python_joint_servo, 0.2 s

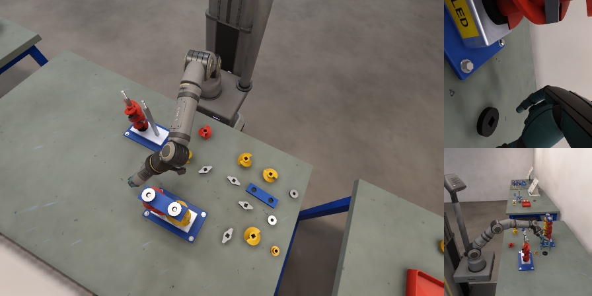R joints -17 41 0 63 -53 64 35, 626 19 809, -14 -60 -79, 98 -22 0, 38, tips 13 4 105, 13 74 105, 5 36 62. Torso joints 314. Base. Camera 707 327 1502, -41 -12 -90, -44 90 8
arm.servo_j([-0.293, 0.721, -0.008, 1.100, -0.921, 1.121, 0.616])
arm.gripper.move(0.038)
arm.move_thumb(0.013, 0.004, 0.105)
arm.move_index(0.013, 0.074, 0.105)
arm.move_middle(0.005, 0.036, 0.062)
torso.move(0.314)
base.move(0.000, 0.000, 0.000)

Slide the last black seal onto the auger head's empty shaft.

arm.servo_j([-0.298, 0.731, -0.017, 1.135, -0.933, 1.092, 0.654])
arm.move_thumb(0.012, 0.005, 0.105)
